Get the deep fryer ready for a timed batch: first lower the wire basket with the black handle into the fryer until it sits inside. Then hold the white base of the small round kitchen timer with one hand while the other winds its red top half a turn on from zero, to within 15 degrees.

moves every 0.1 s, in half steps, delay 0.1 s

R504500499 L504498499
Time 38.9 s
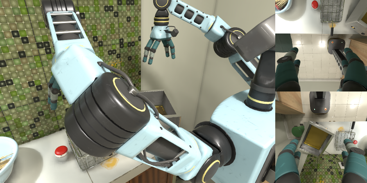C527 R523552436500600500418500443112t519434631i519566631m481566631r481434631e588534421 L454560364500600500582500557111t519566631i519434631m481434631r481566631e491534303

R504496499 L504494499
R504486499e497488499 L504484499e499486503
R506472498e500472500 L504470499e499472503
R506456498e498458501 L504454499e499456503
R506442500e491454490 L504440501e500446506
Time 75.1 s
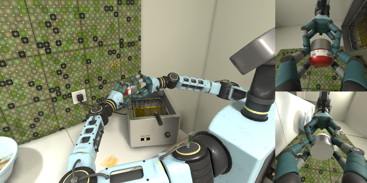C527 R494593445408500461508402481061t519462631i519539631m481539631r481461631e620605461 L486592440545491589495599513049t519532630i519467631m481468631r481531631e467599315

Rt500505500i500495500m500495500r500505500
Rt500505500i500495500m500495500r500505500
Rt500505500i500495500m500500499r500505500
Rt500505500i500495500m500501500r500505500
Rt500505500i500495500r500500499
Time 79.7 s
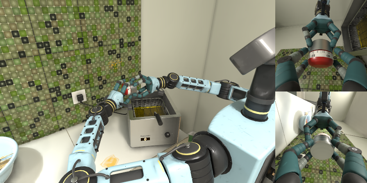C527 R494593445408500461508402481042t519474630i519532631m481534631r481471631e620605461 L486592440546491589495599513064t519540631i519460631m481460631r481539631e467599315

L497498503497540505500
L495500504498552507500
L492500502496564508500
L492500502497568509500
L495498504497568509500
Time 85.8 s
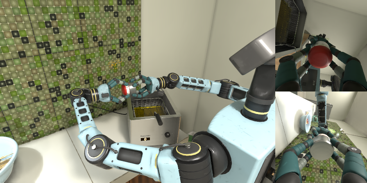C527 R494593445407501463507402481042t519473630i519530631m481533631r481470630e621604461 L484592440591500540494401515047t519529630i519466631m481469631r481526631e472606353

Ri501467487m501466488r501535486 L501502497549504522500
L501502497532502515500
L501502497518502509500
hold
hold
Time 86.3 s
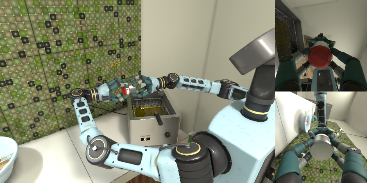C527 R493593445407501463507402481042t519473630i519530631m481533630r481470630e620605461 L484592441592500540506401487047t519529630i519466631m481469631r481526631e473607354

hold
hold
R504498499500500500500
hold
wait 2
R504498499500500500500
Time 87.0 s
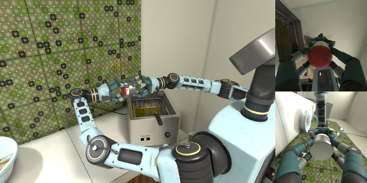C527 R493593445407501464506402481042t519473630i519530631m481533630r481470630e621604461 L483592441592500540506401486047t519529630i519465631m481469631r481526631e473607354

hold
hold
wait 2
Rt500511497i500483495m500482496r500519495
Rt500501500i500500499m500501500r500501500
Rt500498500i500502500m500502500r500498500
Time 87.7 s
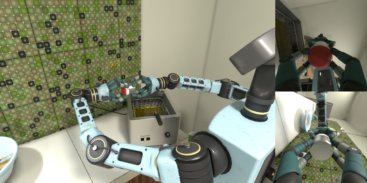C527 R493594445406501465506402480042t519472630i519531631m481533630r481470630e621604461 L483593441592500540506401486047t519529630i519465631m481469631r481526631e473607354

Rt500496500i500504500m500504500r500496500
Rt500488500i500509500m500510500r500490500
Rt499481500i500517500m500515500r500482500
Rt499482499i500513500m500510500r500487500
Rt499492500i500507500m500505500r500493500
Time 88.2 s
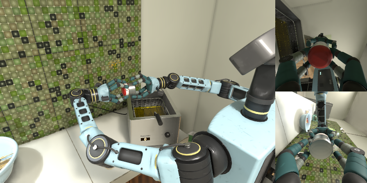C527 R493593445407501464506402481072t519456631i519543631m481545631r481456631e621604461 L483593440592500539506401486047t519529630i519465631m481469631r481526631e473607355

Rt500500501
Rt500503501
R508498498501498502500t500502500
R517494501499496503500
R527494506499494503500 L498502494499498503500
R535494512 L488512487492496509500
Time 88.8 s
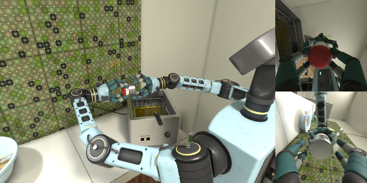C527 R494593445407501463507402481078t519453631i519547631m481547631r481453631e621605461 L483593440592500539506401486047t519529630i519465631m481469631r481526631e473607355

R545496515 L469528474483492518500
R554496519 L450544461472488530500
R561498521 L432558450462484539500
R564498524 L419568442456480547500
R562500524 L411574438451478551500
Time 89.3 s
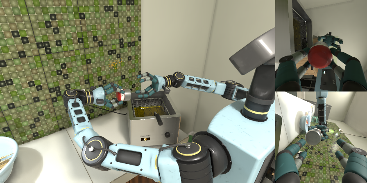C527 R502593448408500462508402481078t519453631i519547631m481547631r481453631e629607461 L478598437589514543517402497047t519529630i519465631m481469631r481526631e471604349

R555498522 L407576437450476554500
R545498517 L407578437448474556500
R536498514 L407580437448474556500
R526500509 L407580439448474556500
L407580439448474556500
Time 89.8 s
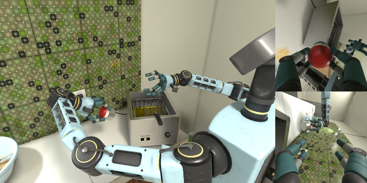C527 R513593453408500462508402481078t519453631i519547631m481547631r481453631e638608460 L457617424566562542550422537047t519529630i519465631m481469631r481525631e467598341

L410582440448474556500
L410582440448474556500
L411584442448476556500
L411584444449476558500
L419592450454478552500
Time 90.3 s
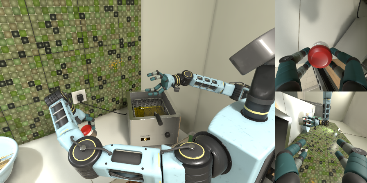C527 R515593454408500461508402481078t519453631i519547631m481547631r481453631e639609460 L437635411530593523562463569047t519529630i519465631m481469631r481525631e466595338

L437606461461482544500
L458616473474488529500
L478618484485494517500
L493602492
L501576497
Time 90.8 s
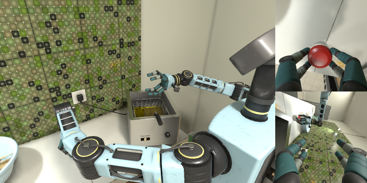C527 R515593454408500461508402481078t519453631i519547631m481547631r481453631e639609460 L423656403503600500559498581047t519529630i519465631m481469631r481525631e467599341

L504548499
L504524501
hold
hold
hold
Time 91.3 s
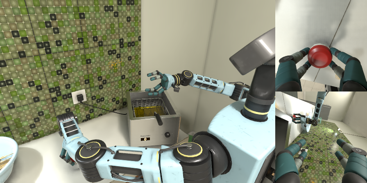C527 R515593454408500461508402481078t519453631i519547631m481547631r481453631e639609460 L423667403502600499559500581047t519529630i519465631m481469631r481525631e468602342

hold
L504500499t499484496i501528493m501526491r501474490
Lt500494499i500510499m500509498r500491498
Lt500501500i500499500m500499500r500501500
Lt500503500i500497500m500497500r500503500
Lt500505500i500496500m500496500r500505500
Lt499518500i500484500m500483500r500522499
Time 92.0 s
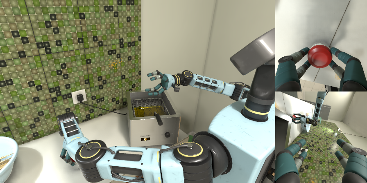C527 R515593454408500461508402481078t519453631i519547631m481547631r481453631e639609460 L423667403501600499559500581052t520531630i519463631m481467631r481527631e468603342

Lt499520500i500480499m500478499r500527499
Lt499514501i500488500m500485500r500519500
Li500498500m500494500r500508500
Lr500501500
L504494499i500503500m500501500
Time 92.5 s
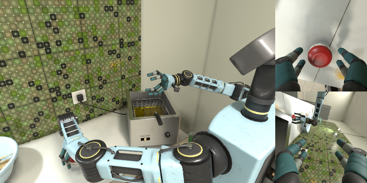C527 R515593454408500461508402481078t519453631i519547631m481547631r481453631e639609460 L423667403501600499559500581087t519551631i519447631m481448631r481551631e468603342

L504478499m500501500r500499500
L506454498501500502500
L513422494
L522394489503498503500
L535380478
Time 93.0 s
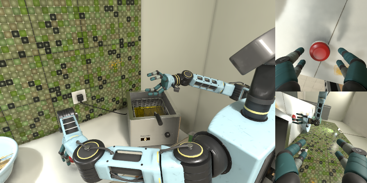C527 R515593454408500461508402481078t519453631i519547631m481547631r481453631e639609460 L424661403501600500559500581085t518551631i519449631m481449631r481551631e467601340

L543378472
L542394472
L535418477497500499500
R502498499 L522448485
hold
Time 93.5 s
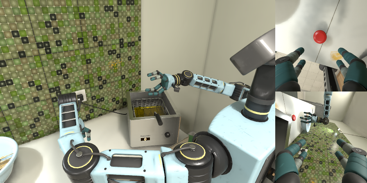C527 R515593454408500461508402481078t519453631i519547631m481547631r481453631e639609460 L431639399499600501558500581085t518551631i519449631m481449631r481551631e465594330

hold
hold
hold
hold
hold
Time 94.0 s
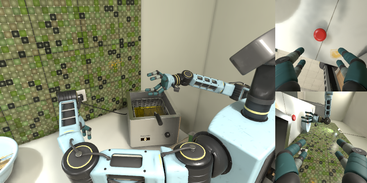C527 R515593454408500461508402481078t519453631i519547631m481547631r481453631e639609460 L432637398500600500558500581085t518551631i519449631m481449631r481551631e465593329

hold
hold
hold
hold
hold
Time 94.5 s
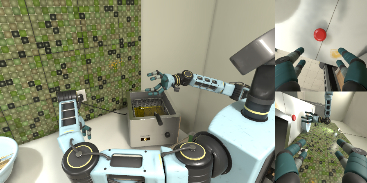C527 R515593454408500461508402481078t519453631i519547631m481547631r481453631e639609460 L432637398500600500558500581085t518551631i519449631m481449631r481551631e465593330

done
